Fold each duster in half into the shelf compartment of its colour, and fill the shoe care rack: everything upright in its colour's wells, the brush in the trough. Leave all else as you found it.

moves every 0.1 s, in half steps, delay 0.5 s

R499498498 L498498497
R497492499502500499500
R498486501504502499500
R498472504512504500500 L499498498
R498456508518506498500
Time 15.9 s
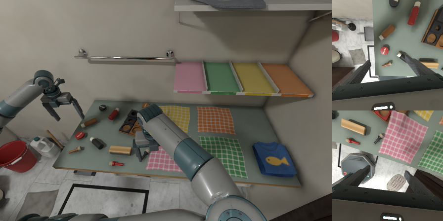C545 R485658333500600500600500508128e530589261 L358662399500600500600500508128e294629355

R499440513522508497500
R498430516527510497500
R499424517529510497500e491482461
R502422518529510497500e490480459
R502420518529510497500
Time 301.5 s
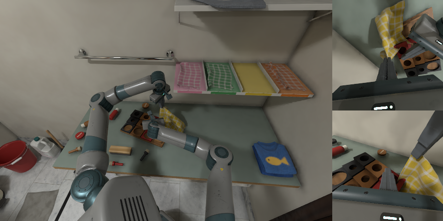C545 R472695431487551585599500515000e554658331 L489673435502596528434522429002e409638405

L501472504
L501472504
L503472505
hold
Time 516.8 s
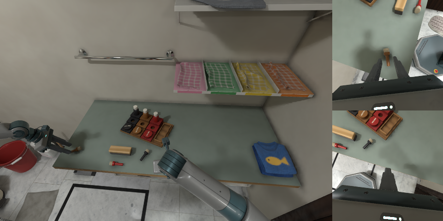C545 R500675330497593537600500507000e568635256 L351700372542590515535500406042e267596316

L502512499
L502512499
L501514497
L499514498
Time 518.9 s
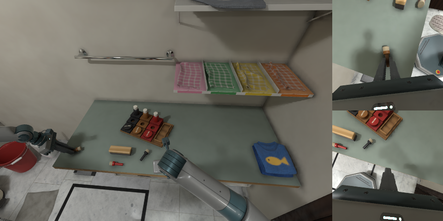C545 R500675330497593537600500507000e568635256 L351706373542590515535499406013e268598318

L556474523529532500500
L557478525530532502500
L557478525530532502500
L559478524530534502500
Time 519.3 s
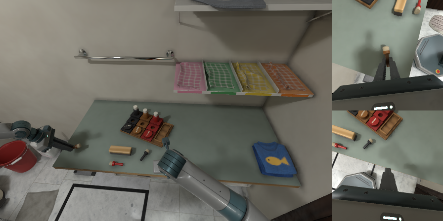C545 R500675329497593537600500507000e568635256 L355697374542589517530504405013e267596317

L560478523530534502500e521506536
L559478524530534502500e524506537
L560478525532532501500
L559478524530532502500
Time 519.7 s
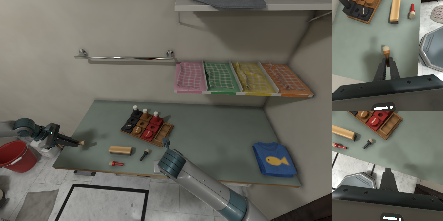C545 R500675330497593537600500507000e568635256 L364693378545586524512521403013e270598321

L559478524530532502500
L559478524531532504500
L559482524531532504500
L559484524533528507500
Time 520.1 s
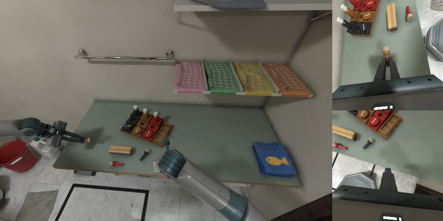C545 R500675330497593537600500507000e568635256 L374690383549582529492538408013e273599327

L557486525534526509500
L556488523535524510500
L554488524535524513500
L557488525535524513500
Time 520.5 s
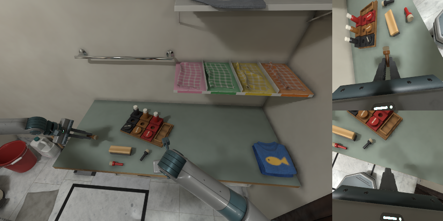C545 R500675330497593537600500507000e568635256 L384686387554577533474553419013e277602332

L558488526535524513500
L557490525537524512500
L557490525537524512500
L556490523537524512500
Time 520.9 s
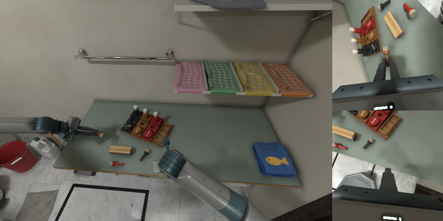C545 R500675330497593537600500507000e568635256 L394685392556573540459566436013e283605338

L555488521537522512500
L555486521537522512500
L555486521535524513500
L556486523535524513500
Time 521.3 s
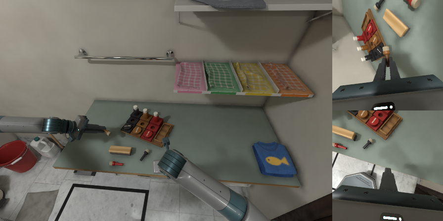C545 R500675330497593537600500507000e568635256 L404683397556569546446573458013e289609344

L556488523535524513500
L555490521536520515500
L551492524536518519500
L550496522536514522500
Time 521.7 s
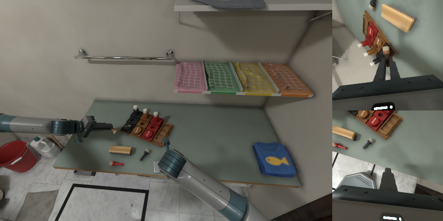C545 R500675329497593537600500507000e568635256 L413681401558562552436575482013e296613349

L553496523537514524500
L553498523537512524500e565508536
L551498524537512524500e566506535
L550498522534512523500e564506532
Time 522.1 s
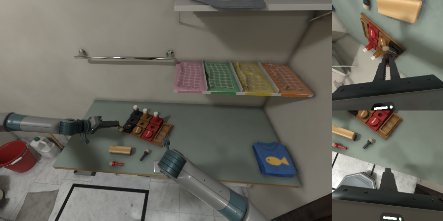C545 R500675329497593537600500507000e568635256 L423680405561556556429570507013e303615354

L549498523534512523500
L550496522534514523500
L550496522535514525500
L550496522535514525500
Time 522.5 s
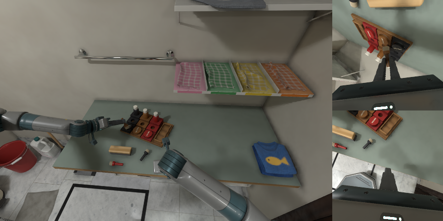C545 R500675329497593537600500507000e568635256 L432680410558551563421556527013e314617360

L551496524537514524500
L550498522536512522500
L549504520536512522500
L540514517529510519500
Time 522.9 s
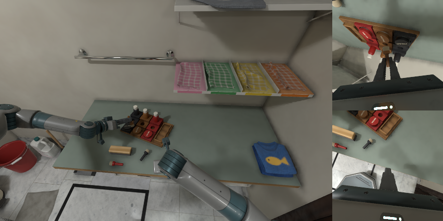C545 R500675329497593537600500507000e568635256 L441680414557546569418537543013e324618365

L530524513524508515500
L520528508514506510500
L512526504
L507516500
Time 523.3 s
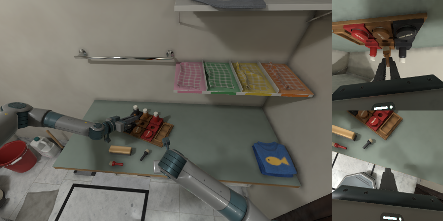C545 R500675329497593537600500507000e568635256 L450680418556539573418515555013e335620368

hold
L499500498
hold
hold
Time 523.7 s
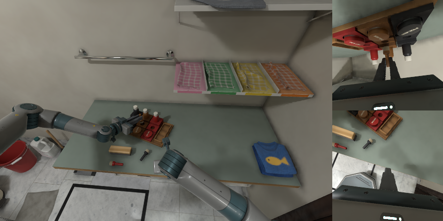C545 R500675329497593537600500507000e568635256 L455684421556534575420500560013e341624368

hold
hold
L497498499
hold
hold
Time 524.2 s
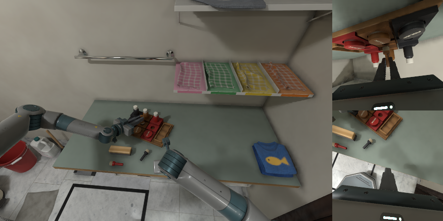C545 R500675329497593537600500507000e568635256 L456686421557534575420500560013e341624368

L496498498
L495500496
L495502496
L496504498
L496506498
L498508497
L498508497
L499508498
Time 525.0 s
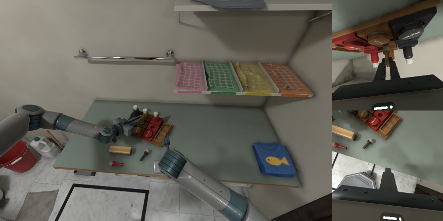C545 R500675329497593537600500507000e568635256 L455686420557534575420500560013e341624368

L499508498
L499510498
L498510497
L498510497
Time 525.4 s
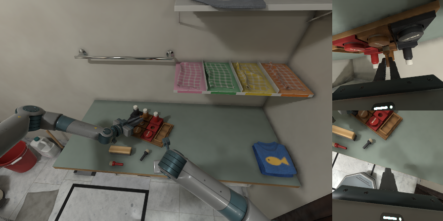C545 R500675329497593537600500507000e568635256 L455687420557534575420500560013e341626367

L499508498
L499508498
L501508497
L501510497
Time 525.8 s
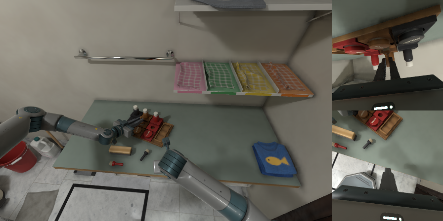C545 R500675329497593537600500507000e568635256 L455689420557534575420500560013e341627367

L499508498
hold
hold
hold
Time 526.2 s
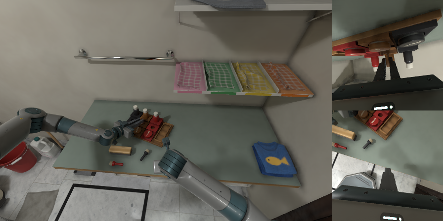C545 R500675329497593537600500507000e568635256 L455691420557534575420500560013e341628367

L498498497500500500517
hold
hold
hold
hold
